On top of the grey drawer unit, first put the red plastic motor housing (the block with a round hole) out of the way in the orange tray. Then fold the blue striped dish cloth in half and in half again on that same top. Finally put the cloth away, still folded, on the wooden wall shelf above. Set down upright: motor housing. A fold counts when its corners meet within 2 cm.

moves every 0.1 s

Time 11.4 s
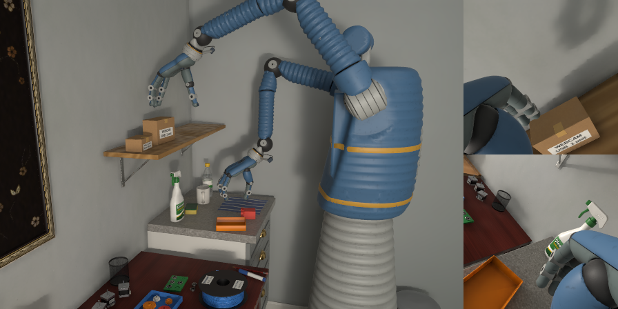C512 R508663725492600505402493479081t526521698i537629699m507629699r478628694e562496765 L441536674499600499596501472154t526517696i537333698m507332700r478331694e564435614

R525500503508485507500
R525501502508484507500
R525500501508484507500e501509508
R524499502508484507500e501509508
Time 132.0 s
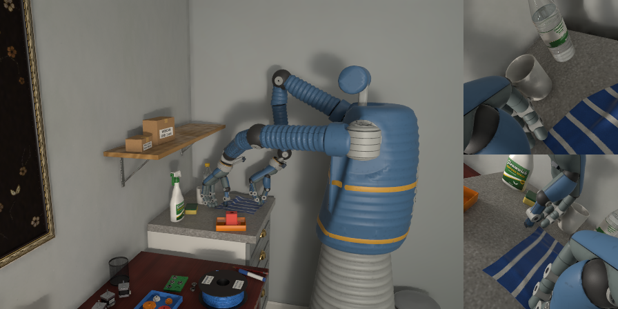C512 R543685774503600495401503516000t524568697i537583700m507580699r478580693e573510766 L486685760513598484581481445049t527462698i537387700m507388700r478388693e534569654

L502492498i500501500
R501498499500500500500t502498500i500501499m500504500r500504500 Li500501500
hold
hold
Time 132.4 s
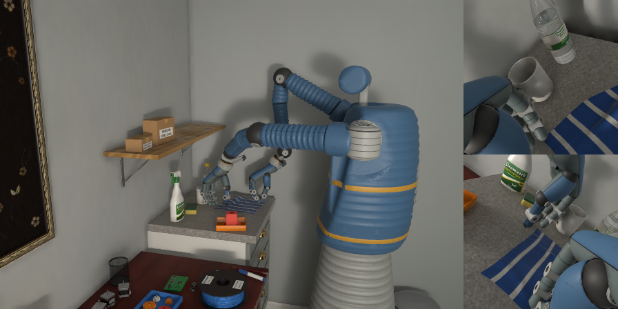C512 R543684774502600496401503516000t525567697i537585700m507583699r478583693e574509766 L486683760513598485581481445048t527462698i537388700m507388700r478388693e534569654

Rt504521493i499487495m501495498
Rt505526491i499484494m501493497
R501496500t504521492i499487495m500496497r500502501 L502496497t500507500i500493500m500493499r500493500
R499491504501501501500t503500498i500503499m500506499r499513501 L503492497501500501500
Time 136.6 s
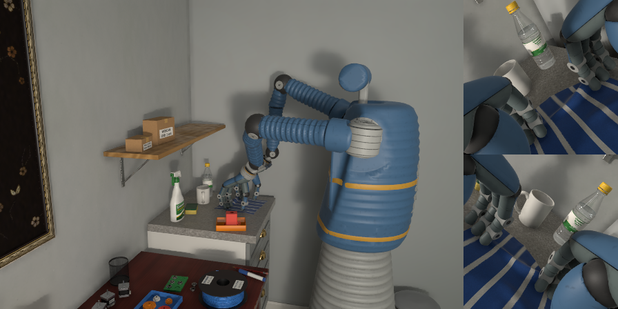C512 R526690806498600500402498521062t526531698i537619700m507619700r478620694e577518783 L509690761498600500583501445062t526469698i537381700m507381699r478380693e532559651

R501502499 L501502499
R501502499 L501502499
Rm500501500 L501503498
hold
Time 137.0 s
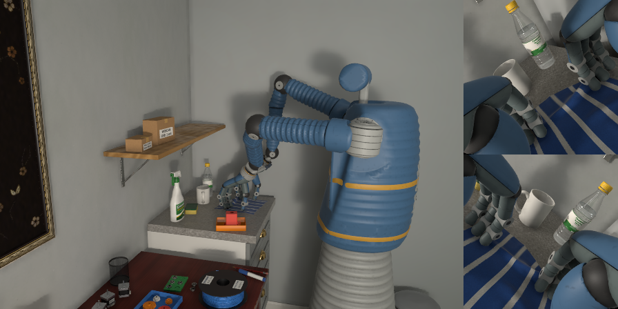C512 R525690806498600500402498521063t526530698i537619700m507619700r478620694e577518783 L509690762498600500583502445062t526469697i537381699m507381699r478380693e532560652

Rt500501500
Lt500501501
hold
hold
R501501498500500500500
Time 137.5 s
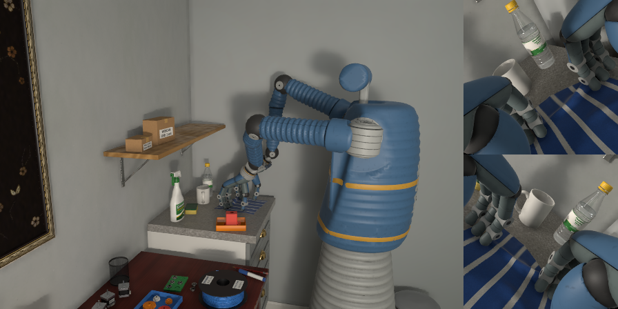C512 R525690806498600500402498521063t526530698i537619700m507619699r478620694e577518783 L509690762499600500583501445062t526469698i537381699m507381699r478380693e532560652

Rt501502500m500501500 L502503498500500500500
R501501499500500499500 L502502498i499499501
hold
Ri500501500m500501500 Lm500500501
R502502498 L501502498
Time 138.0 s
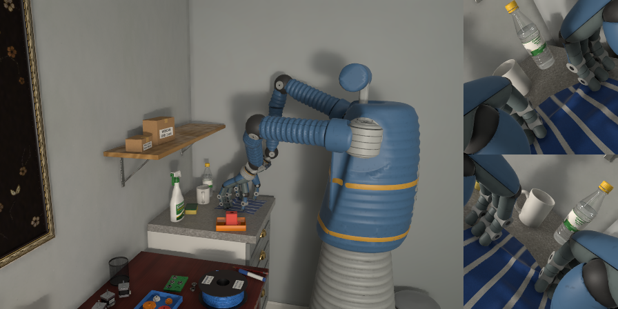C512 R525690806499600500402499521061t527531698i537618700m507619699r478620694e577518783 L509690762499600500583501445062t526469698i536382700m507381699r478380693e532560652

hold
R502501498 Li501498500
hold
Rm500501501 Lm500500499
Ri500502501
Rt500499500
Lt501500499
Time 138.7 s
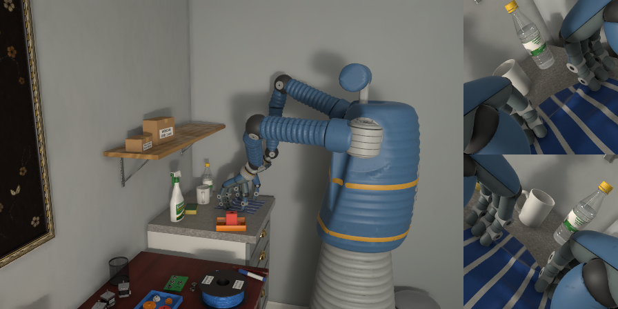C512 R525690806499600500402499521062t527531698i537619700m507619700r478620694e577518783 L509690762499600500583501445063t526470698i537381700m507381699r478380693e532560652

Ri500502500 Lm500500501
hold
hold
hold
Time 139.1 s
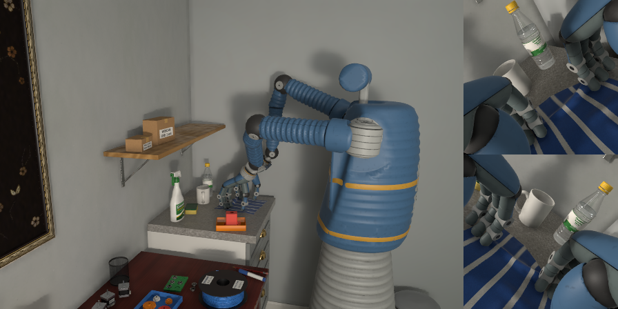C512 R525690806499600500402499521063t527531698i537620700m507619700r478620694e577518783 L509690762498600500583502445063t527470697i537381700m507382700r478380693e532560652

Lm500499500
Lt500500501
hold
R502502498
R502502498500500500500i499500500m499500500
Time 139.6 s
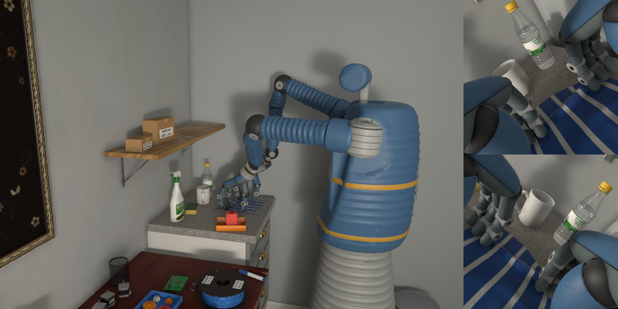C512 R525690806498600500402498521063t527531698i537619700m507619700r478620694e577518783 L509690762499600500583501445062t527469698i537381700m507381699r478380693e532560652

Rt499500500
hold
R502502499
Rt500499500i501500500m501500500
hold
Li500499500
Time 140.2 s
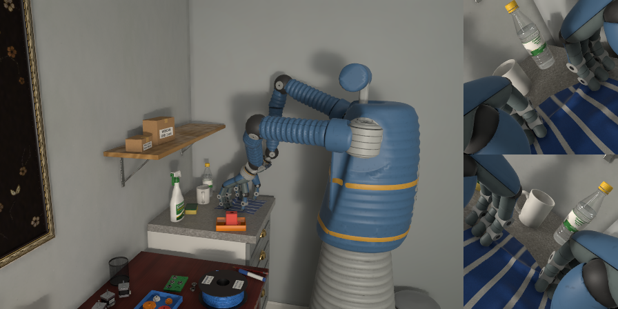C512 R525690806498600500402498521063t526530698i537619700m507619699r478620694e577518783 L509690762499600500583501445062t527469698i537381700m507381699r478380693e532560652

hold
Lt499501500
Rt500508500i500492500m500492500r500492500 Lt500491500i500508500m500508500r500508500
Rt500512500i500488500m500488500r500488500 Lt500488500i500512500m500512500r500512500
Ri500488500m500488500r500488500 Lt500488500i500512500m500512500r500512500
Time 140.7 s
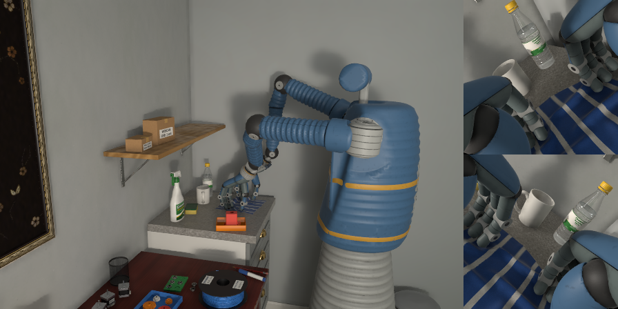C512 R525690806498600500402498521046t526538698i537610700m507609700r478610694e577518783 L509690762499600500583501445045t526461698i537390700m507390700r478390694e532560652

Rt500504500i500495500m500495500r500495500 Lt500495499i500503500m500501500r500505500
Rt500503500i500497500m500498500r500498500 L501501498t501485496i500507498m500503498r500505500
Rt500503500 Lt502477494i500512497m500506498r500504500
R502501498t501500500i500499500r500497500
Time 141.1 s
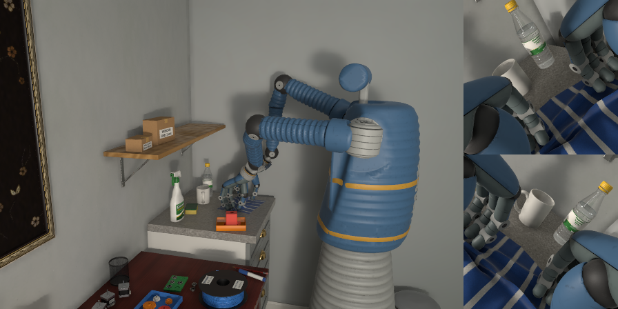C512 R525690806499600500402499521040t526540698i537606700m507606699r478607694e577518783 L509691762499600500583501445017t528441694i537401697m507397698r478396693e532560652

Rt501509498i500495499m500497499r500493500 L501500498t501491498r500502500
Rt501517496i500490498m500495499 Lt500501501i500501500m500502500r500503500
Rm500495499 Lt499506503i500498501m500501501r500504500
Rt500507499r500498500 Lt499508503i500497502m500500501
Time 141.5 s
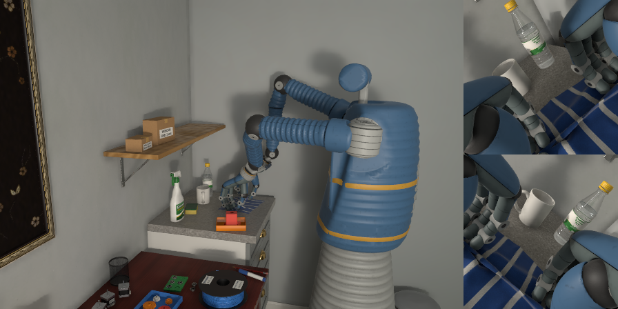C512 R525690806498600500402498521017t527556695i537597698m507601698r478600694e577518783 L509691762499600500583501445014t528441695i537403697m507400698r478400693e532560652

Rt500499501i500499500m500498500r500497500 Lt499507503i500497502r500503500
Rt500495502i500501501 Lt499505502m500500501r500503500
Rt500495502i500502501r500497500 Lt499504501
Rm500500501 Lm500501501r500502500
R501500499t499497501r500498500 Lt500503501
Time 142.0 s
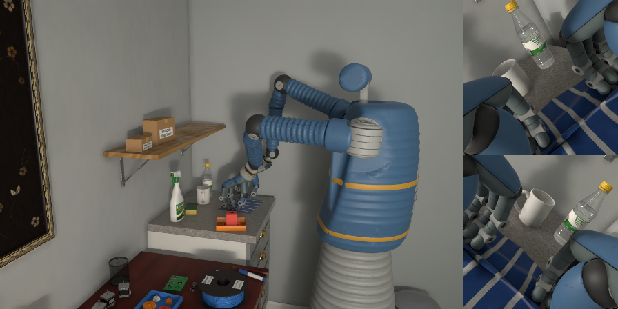C512 R525690806498600500402498521020t527552697i537598699m507599699r478596694e577518783 L509690762499600500583501445020t527447697i537402699m507400699r478404693e532560652

Rt499497501i500501501m500499501 Lt500503501i500498501
Rt499496501r500498500
Lr500501500
R502501499501500501500m500499500 L502502498
Rr500499500 L502502498501499500500
R502502499
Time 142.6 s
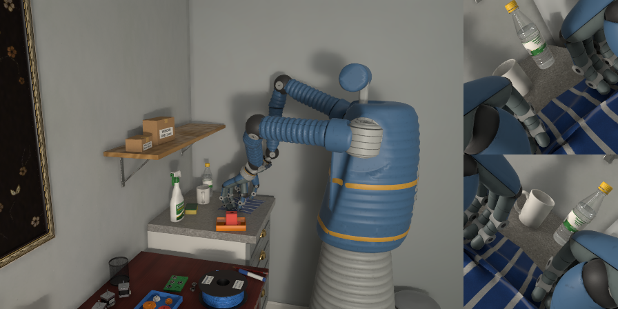C512 R525690806498600501402498521022t527550697i537598699m507598699r478594694e577518783 L509690762499600500583501445021t527448697i537401699m507400699r478405693e532560652

hold
L502502498500500500500
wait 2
Rt500501500i500499500m500499500 Lt500499500i500501500m500501500
R502501499t501509498i500494499m500497499 Lt501491498i500505499m500503499
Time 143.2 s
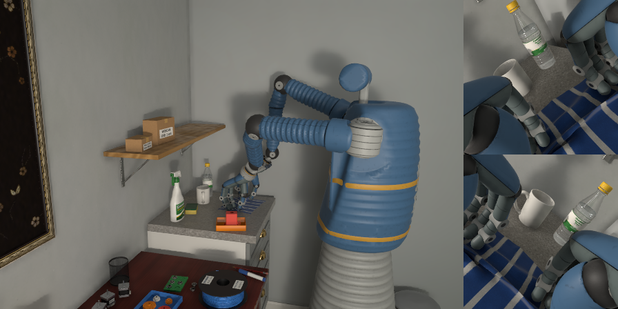C512 R525690806498600501402498521021t527550697i537598699m507597699r479593694e577518783 L509690762499600501584502445021t527447697i537401699m507400699r478405693e532560652

Rt501518495i500489497m500495498 Lt502482495i500510497m500506498
Rt502523493i499487496m500493498r499499500 Lt502478493i499512496m500507498r500501500
Rr499498500 Li499509497r500502500
R501500498t501510497i500493498m500496499r500498500 Lm500503500
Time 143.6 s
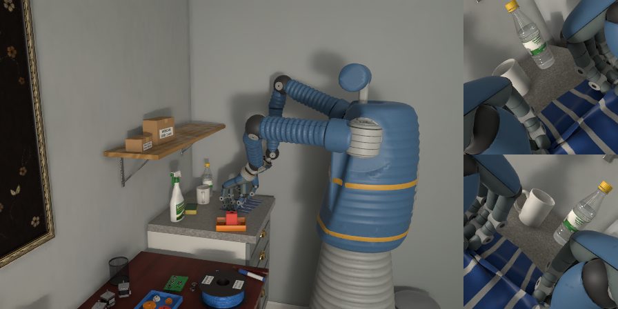C512 R525690806498600501402497521000t527566693i536589697m507590697r478592694e576519783 L509691762499600501584502445000t528432693i536409697m507408697r478406693e532560652

Rt501510497i500492498r500498500 L501501497t501491497i500507498m500502500r500502500
Rt502511497m500498500r500498500 Lt501490497i500508498m500502499
R501501498i499490497m500498500r500497500 Lr500502500
R501502499t502512496m500497500 L501502498t501489497i500509498m500502500
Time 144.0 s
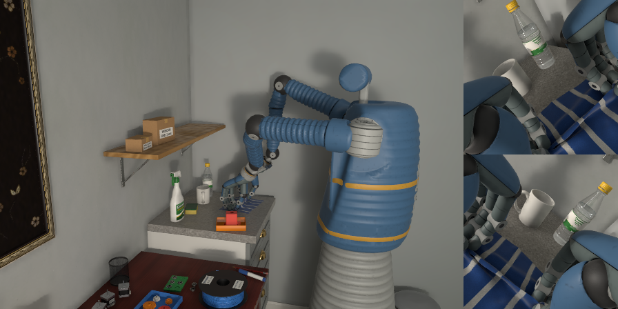C512 R526690806497600501402497521000t527566694i537589698m507588697r478590694e576519783 L509691762498600501584502445000t528431694i537409698m507410696r478408693e532560652

R501502499i500489497r500498500 Lt501489496r500502500
Rt502513496m500498500r500498500 L501503498i500510497m500502500
Lt501487496i499510497m500502500r500502500
Rt502514495i499488496m500498499r500498500
Li499510497m500502500r500502500
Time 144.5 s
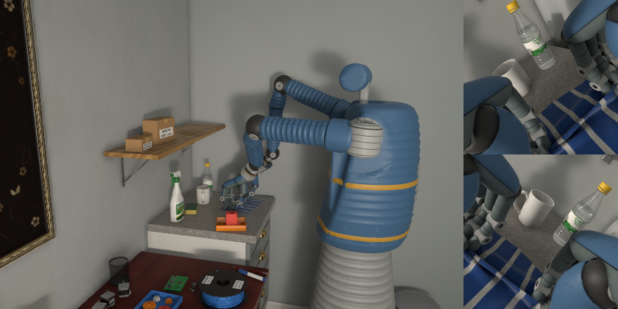C512 R525690806497600501402497521000t527566694i537589699m507585697r478586694e576519783 L509691762498600501584502445000t527431695i536410698m507413697r478411693e532560652

Rt502514495m500498499 L501503497t502486495i500511497m500502500r500502500
Li500512497
R501502499 L501503497t502485494i500512496m500502499r500502500
R501500499t502515495 L502501498i499512496m501502499e500511500
R501498499 L502499498e498513498
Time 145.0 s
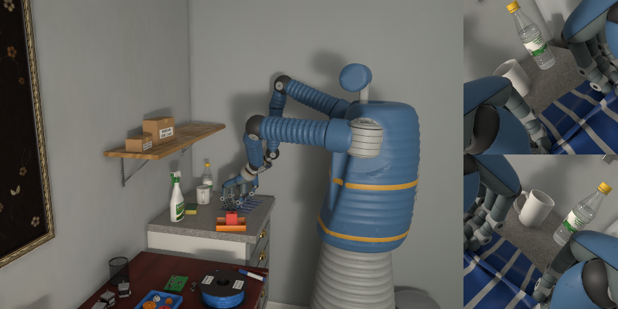C512 R525690806497600501402497521000t527566694i537589699m507585697r478586694e577519783 L509691762498600501584502445000t527431695i537411699m507414697r478414693e532560651

R501494499m500498500 L501495497e496514495
R501491499i500487496r500499500 L501492497e496510495
R501487498m500497499 L500488497e497505496
R501485498t502515495i499486495r500499500 L501485497
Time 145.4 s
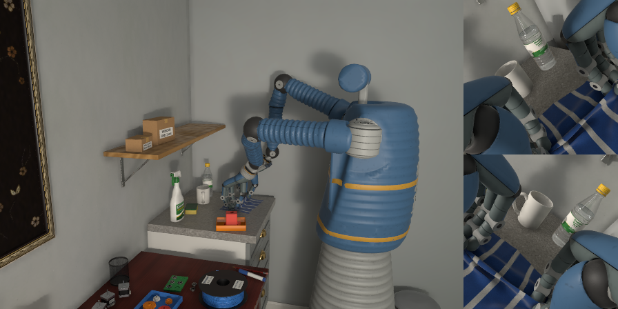C512 R525688806498600501402497521000t527567695i538589699m507585697r478585694e577517782 L509689762498600501584502445000t527431695i536411699m508414697r478414693e530562649

R501483498i499486495m501497499r500499500 L500484498
R501485498 L501485498
R501490498t503516495i499485495m500496499r500499500
hold
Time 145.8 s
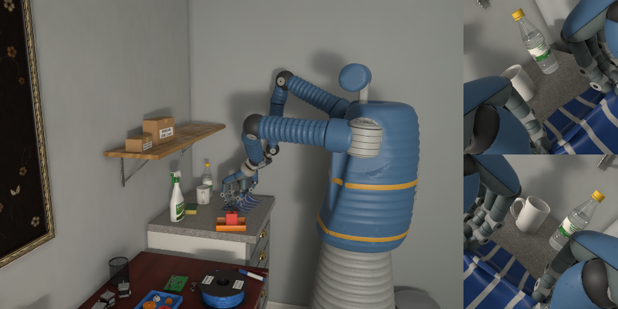C512 R525684806497600501402497521000t527567695i537589700m507585698r478584694e579513781 L509684762498600501584502445000t527431695i536411699m508414697r478414693e530559648

Rt502516494r500499500
Rt503517494i499484494m501495498r500498500
L501498499
hold
Ri499483494
hold
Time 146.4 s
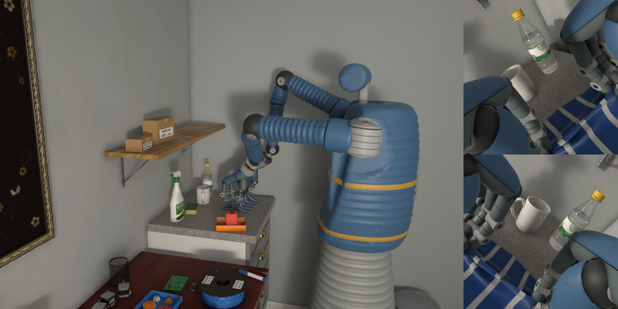C512 R525684806498600501402498521000t527567695i537589700m507585698r478582694e579512781 L509684762499600501584501445000t527431695i536411699m508414697r478414693e530559648

L501498498
Rt503518493
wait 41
R501495499 L501496498
R501491499500500501500 L501492498500500501500
R501486499 L501487498
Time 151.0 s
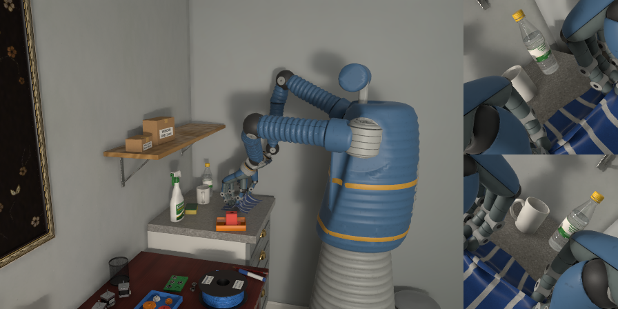C512 R525682806497600501402497521000t526567696i537589700m507584698r478582694e580512781 L509683762498600501584502445000t527431695i536411699m508414697r478414693e530558648

R501482499 L501482498500500502500
R500478499501500502500 L500479498
R498476500 L499477499501500502500e500493499
R497476500501500502500 L498476500e500494498
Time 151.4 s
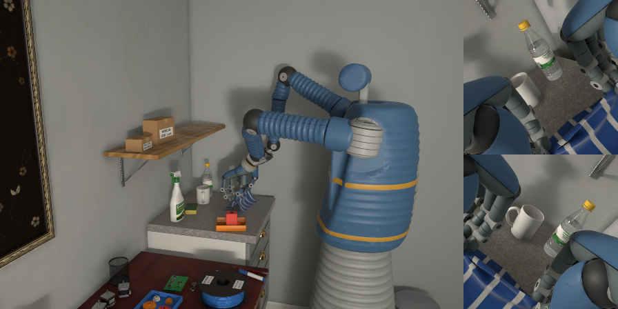C512 R525676806495600502402495521000t526567696i537589700m507584698r478582694e582507781 L509677762496600501584504445000t527431695i536411699m508414697r478414693e530554647

R496476500501500502500 L497477500501500502500e500495499
R497478499 L496477501e501494500
R496477499501500502500 L496477502501500502500e502493502
R494478500501500503500 L494478502501500503500e503494503
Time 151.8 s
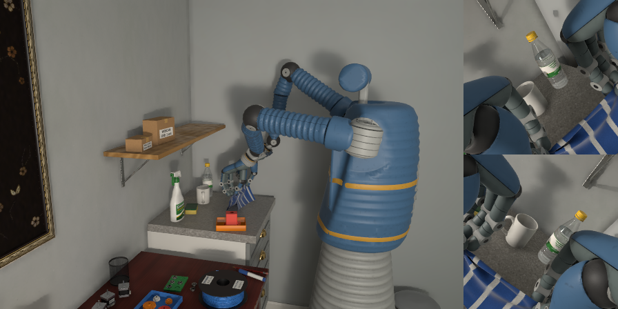C512 R523668806493600503403492521000t526567696i537589700m507584698r478582694e586501779 L507669763494600503583507445000t527431695i536411699m508414697r478414693e530549646

R493479501502500504500 L494480502501500504500e503496503
R490479502502500505500 L491479503502500505500
R488479503502500505500 L489479504502500505500
R487482504501500504500 L488482504502500504500
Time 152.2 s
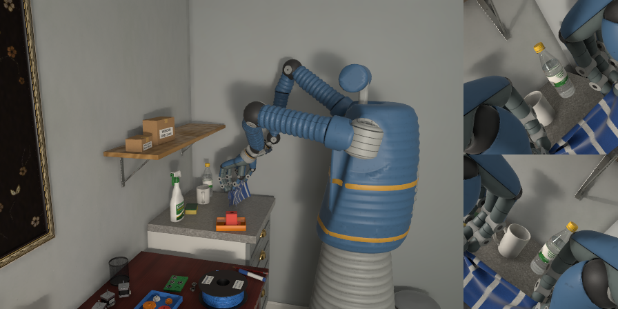C512 R519662808487599505403487521000t526567696i537589700m507584698r478582694e588498777 L503663764488599504583512446000t527431695i536411699m508414697r478414693e530546646

R488485505501500504500 L489485504501500504500
R490488504501500503500 L490488503501500503500
R493491502 L493491501501500503500
R496493500501500502500 L496494499
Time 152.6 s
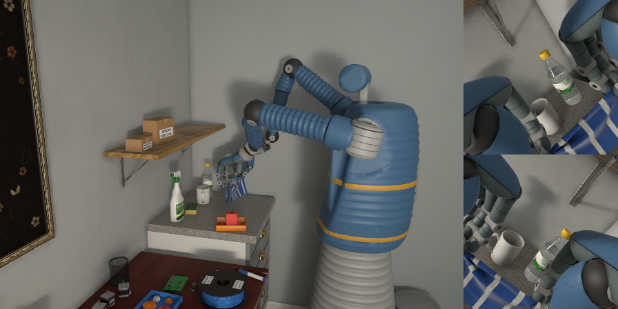C512 R516659810485599506404484521000t526567696i537589700m507584698r478582694e589496778 L499660766485599505583515446000t527431695i536411699m508414697r478414693e531544646

Lm500503499
L500498498
hold
R501499499
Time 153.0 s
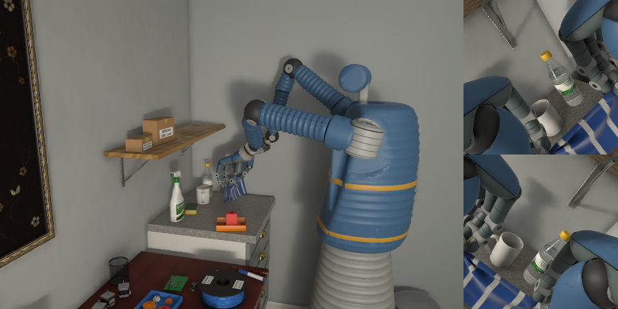C512 R515658810483598506404482521000t526567696i537589700m507584698r478582694e589496777 L499659766484599506582516446000t527431695i536411699m508414697r478414693e531544646

hold
hold
hold
hold
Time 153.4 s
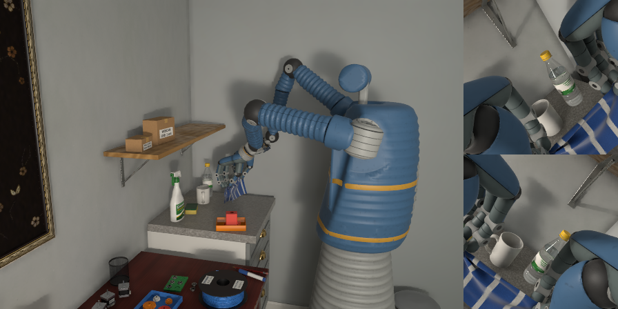C512 R515658810483598506404482521000t526567696i537589700m507584698r478582694e589496777 L499659766484599506582516446000t527431695i536411699m508414697r478414693e531544646

hold
hold
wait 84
R501501498 L502500498
R502504498 L502503497501500501500
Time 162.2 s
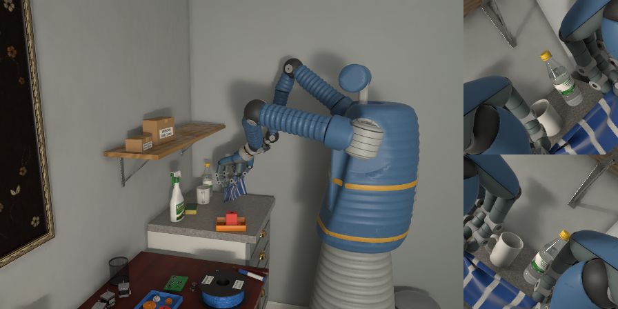C512 R515658810483598506404482521000t526567696i537589700m507584698r478582694e589496777 L499659766484599506582516446000t527431695i536411699m508414697r478414693e531544646

R503508497501500501500 L504507496
R505510497502500502500 L505509495501500502500
R507512496502500503500 L507511494501500503500
R509513495 L509512493502500503500
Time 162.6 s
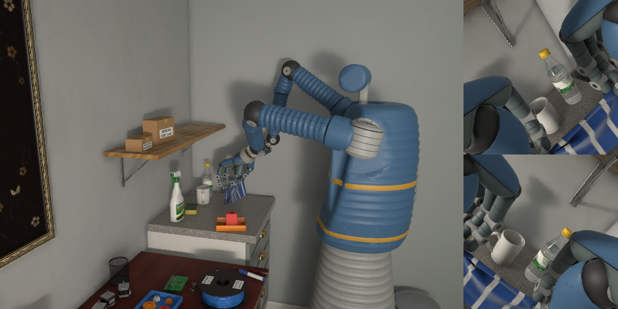C512 R516662809482598508404480521000t526567696i537589700m507584698r478582694e586500777 L500663765482598507582518446000t527431695i536411699m508414697r478414693e531545646

R511513494501500503500 L511511493502500504500
R513511493502499503500 L513509493502500504500e500513503
R516509493502499504500 L514507492501500505500
R517507493502500505500 L516507491501500504500
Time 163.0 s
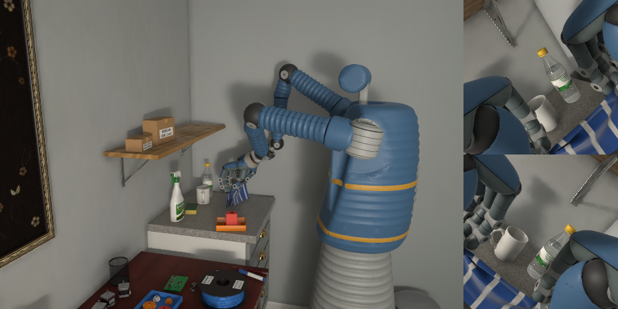C512 R520666808478597509405476520000t526567696i537589700m507584698r478582694e583504777 L503667764478597510581524446000t527431695i536411699m508414697r478414693e530547647

R517507492502500505500 L517506491501500504500
R518508492502500504500 L518507492501500504500
R517508492502500504500 L518508492501500505500
R517509492501500504500 L517509492501500505500
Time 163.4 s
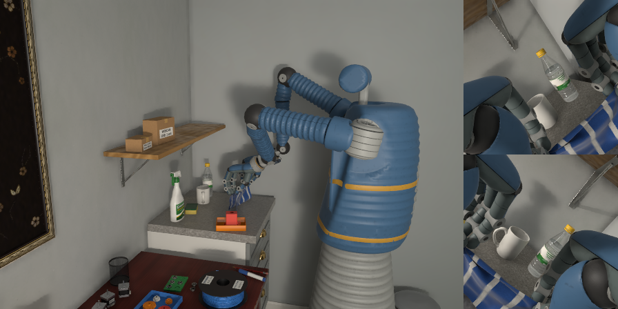C512 R525669806472595512407470519000t527567696i537589700m507584698r478582694e581509779 L509669761472595512579530447000t527431695i536411699m508414697r478414693e531549648

R516509493501500505500m500495498 L516509492501500505500
R516509493502500505500 L516509493502500505500
R516509492502499505500 L515509493502500505500
R517509492502499505500 L515509493502500505500
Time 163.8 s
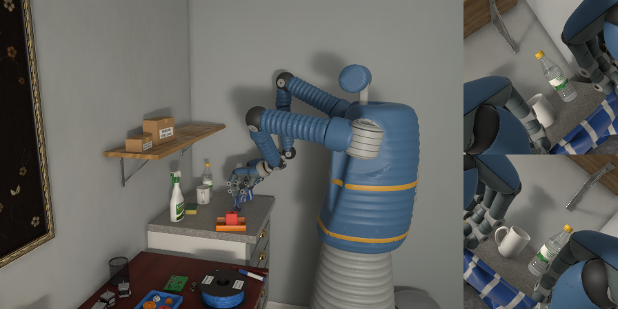C512 R530672804466593515409464519000t526567696i537589700m507584698r478582694e579515783 L514672760466593515577536448000t527431695i536411699m508414697r478414693e532552651

R516510492502499505500 L515510492501500505500
R515511492502500505500 L515511493501500505500
R515512493501500505500 L515511492501500505500
R515512493501500505500e494532512 L514511492501500505500e505519508
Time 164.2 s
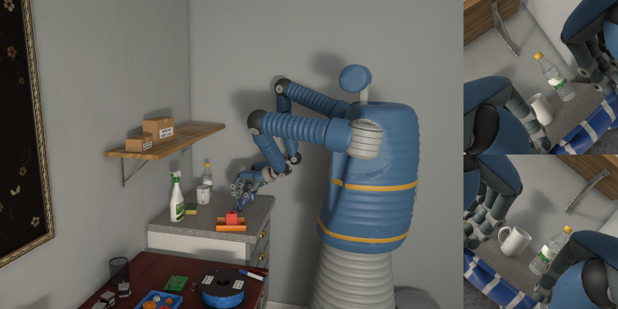C512 R535676802460590517411458517000t526567696i537589700m507584698r478582694e578524787 L518676758460590517575542449000t527431695i536411699m508414697r478414693e534555654

R515512494502500505500 L514511493502500505500
R514512493502500505500 L514511493502500505500
R514512493502500505500 L514511492502500505500
R515512494502500505500 L515511492501500505500
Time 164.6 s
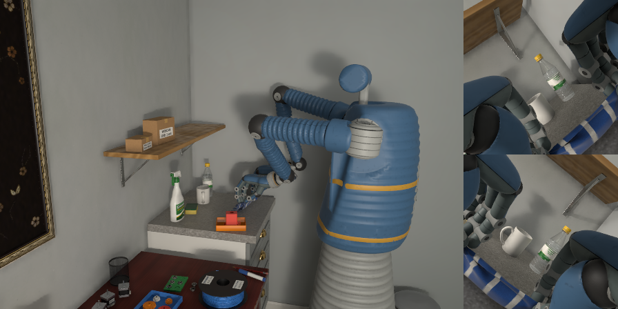C512 R539680800455587519414452516000t526567696i537589700m507584698r478582694e576535791 L522680756455587519572548450000t527431695i536411699m508414697r478414693e536561656

R515511494502500505500 L515510493501500505500
R515511494502500505500 L514510493501499504500
R515510493501499504500 L514510493501499504500
R515510494501499504500 L514510493501499503500
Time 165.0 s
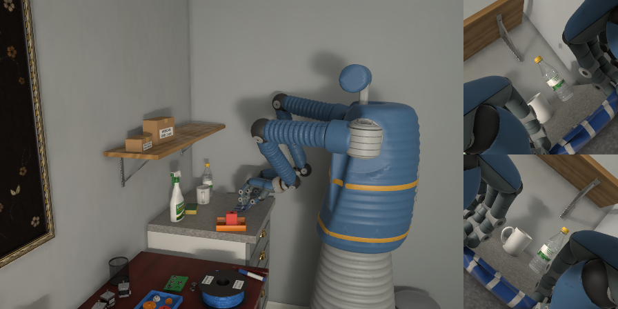C512 R544684798450584521417447515000t526567696i537589700m507584698r478582694e576546795 L527684754450584521569553451000t527431695i536411699m508414697r478414693e539566660

R513509494501499503500 L513509494501500503500
R512508495501500503500r500499500 L512507494501500503500e504517503
R510506496 L509505495e502516501
R508503496500500502500 L507504496500500502500e501513500
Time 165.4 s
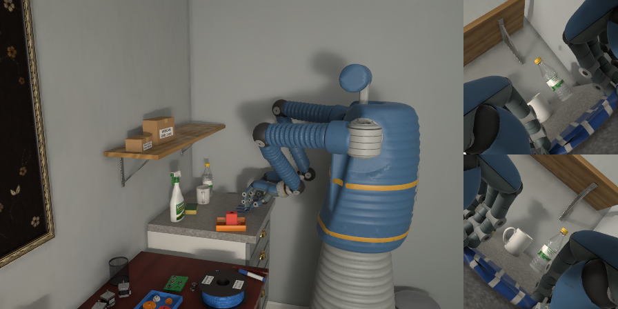C512 R548687797447582522419443514000t526567696i537589700m507584698r478581694e576554797 L531687752447582522567556452000t527431695i536411699m508414697r478414693e540571661

Le501509500
L502500498
hold
hold
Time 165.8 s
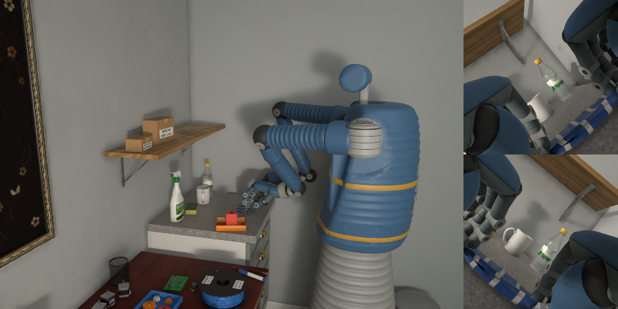C512 R549687796446581522419443514000t526567696i537589700m507584698r478581694e576556797 L531688752446582522567557451000t527431694i536411699m508414697r478414693e541573662

hold
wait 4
R501497499t503517494i499484494r500501500 L501497499t502486495m500502499
Rt502506497i500493496m500503499r500508501 L501496499t501497499i500504498m500496501r499494501
R502496498t500488501i500510500m500514501r500514500 L502495498t500515502i500490500m500485502r499484501
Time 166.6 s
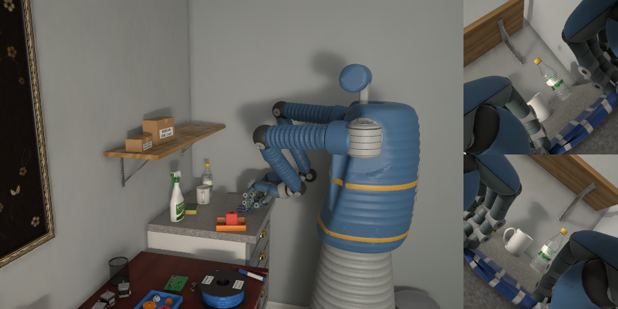C512 R549687796446581522419443514000t526567696i537589700m507585698r478583694e576556797 L531688752447582522567557451000t527431695i536411699m507413697r478413694e541572661

R503496498t500476502i500513499m500522501r501519500 L503495497t500526503i500484500m500479502r501487499
R506495496t500474503i500519500m500519501r501513499 L506495496t500526503i500482501r501489499
R509495495t500485501i500512500r500512500 L509495495t500514502r500490500
R514495493t500490501r499509500 L513495494
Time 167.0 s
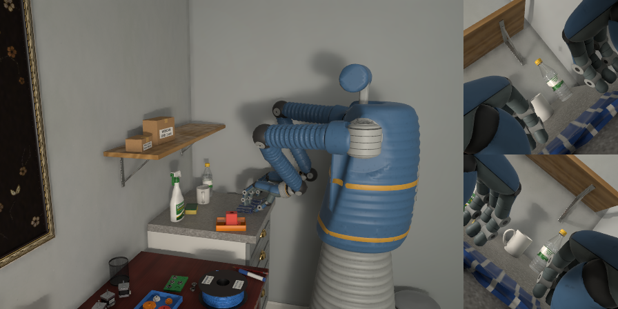C512 R550686796446581522419443514035t526546697i537607699m507607699r479603693e576555797 L533687751447582522567557451038t527457698i537393699m507393699r478395693e541572661

R516495493t500492501i500501500 L516494493t500502500e501503501
R515492493500500498500 L515492494500500499500r500499500
R513489494499500497500t500496501 L513488495499499497500
R511483495498500494500t500498501 L511483495498499494500
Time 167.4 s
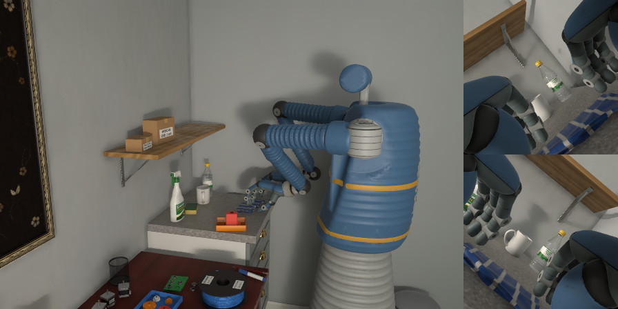C512 R555684794447582522418444514043t526539698i537608699m507608699r478609693e577554798 L538685750448582522567556451041t527459698i537392699m507392699r478391694e540571661

R510479495497500492500t500502500 L511478495497499491500
R505475496496500490500t500503500 L506476495496500489500
R499474498495500488500t500503500 L499474496495500488500
R493473501495500487500 L491475497495500487500
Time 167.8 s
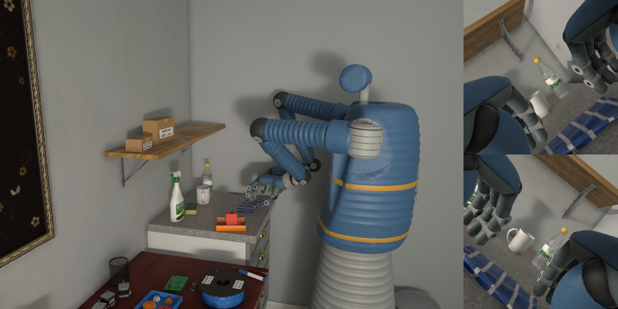C512 R557677792456588517413453516041t526541698i537608699m507608699r478609693e577539794 L540678748457589518573546450041t527459698i537392699m507392699r478391694e536563657

R490474503495500486500 L487476498495500487500
R488476504495501487500 L485478499495500487500
R487478505496501487500 L484479500495501487500
R486480505496501487500 L483479501496501487500
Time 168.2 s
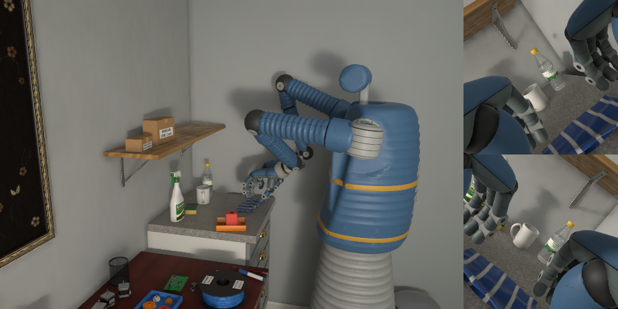C512 R554671793469594512407467519041t526542698i537608699m507608699r478609694e579515783 L537672748470595512579532447041t527459698i537392699m507392699r478391694e530553648

R485481506496500487500 L482481501496500487500e485486473
R483482506496500487500 L480481501496500487500e487490476
R481483507496500488500 L479483502496500488500
R481485507497500489500 L479485503497500489500
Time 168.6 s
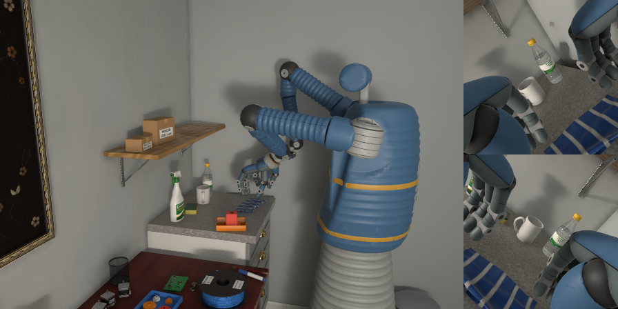C512 R549666796486599505403486520041t526542698i537608699m507608699r478609694e584499774 L531666748487599504583513446041t527459698i537392699m507392699r478391694e526548639

R483487506497500490500 L481488503497500490500
R487489505498501493500 L484490501498500492500
R490491503499501495500 L488492501499500494500
R495494501 L493495499
